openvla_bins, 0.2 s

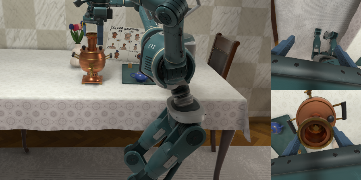R -276 -356 1865, -4 93 37, -100 -4 -3, 84. L -135 -200 1128, -5 93 37, -10 -37 92, 110. Base. Camera 1466, 5 -93 -37

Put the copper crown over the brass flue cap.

127 131 129 128 128 128 181 128 128 128 128 128 128 255 128 128 128
